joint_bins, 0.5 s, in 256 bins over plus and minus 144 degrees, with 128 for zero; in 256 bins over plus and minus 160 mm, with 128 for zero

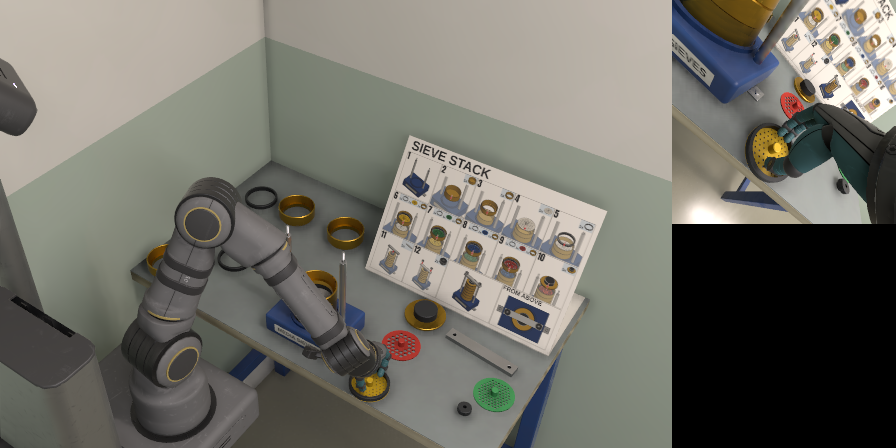R joints 8 19 -55 132 79 47 -121, 315 -247 21, 0 0 -100, 100 0 0, 34, tips 12 16 104, 18 63 105, 3 63 105. Torso joints 427. Base. Camera -506 -713 1207, 63 42 -65, 56 -83 1

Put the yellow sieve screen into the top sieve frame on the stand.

128 128 128 128 128 128 128 77 128 132 128 128 125 128 128 124 128 128 128 128 128
